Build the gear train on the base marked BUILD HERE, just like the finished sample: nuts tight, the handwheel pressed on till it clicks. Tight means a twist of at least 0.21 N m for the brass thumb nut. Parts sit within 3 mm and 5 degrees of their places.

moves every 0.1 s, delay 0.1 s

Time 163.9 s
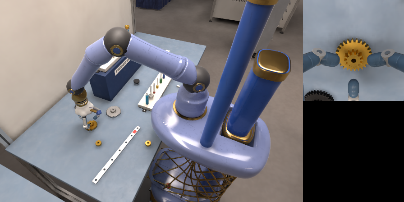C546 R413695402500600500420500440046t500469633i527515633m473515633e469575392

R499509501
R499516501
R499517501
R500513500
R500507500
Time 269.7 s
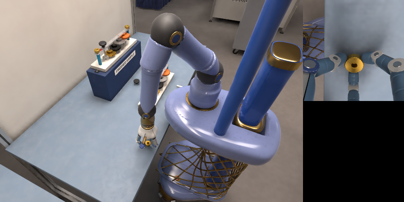C546 R492701372500600499428500570026t500480647i520511647m482510647e508559376

Ri489494495
R500498500m512493494
R499491500
R499481501
R500467505501497500500
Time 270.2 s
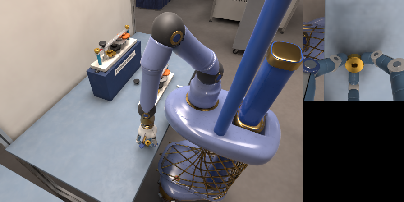C546 R492699372500600499428500570025t500480646i519511646m484510647e509557376

R499457511501493500500t500509496m512492494
R499454521500490500500t500510495i487492493m514491492
R499457532500488500500t500512494i485491492m515490491
R499467543501486499500m516490491
R499477551501485499500
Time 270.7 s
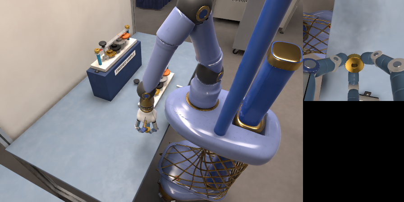C546 R491678381499600499419500559024t500480646i519511646m484509646e527543386

R498485555501483500500i485491492
R499490558501482500500e503495523
R498492558501482500500e500498520
R497493557501481500500e498499521
R497493557502480499500
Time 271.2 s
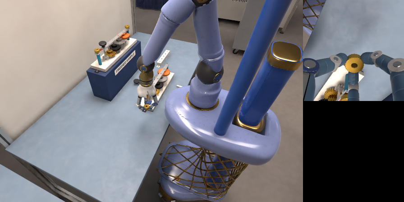C546 R490669410499600498405499531024t500481646i519511646m484509646e532538402

R498492558502480499500
R500491557501479500500
R504491557501479500500
R509492556501479500500
R512492555501479500500
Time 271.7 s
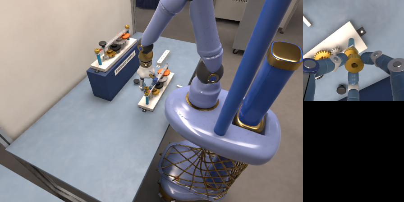C546 R490665440499600498400499494024t500481646i519511646m484509646e531538413

R517491553501479500500
R521491552501479500500
R524491551501480500500
R526492550501481500500
R527492550501482499500
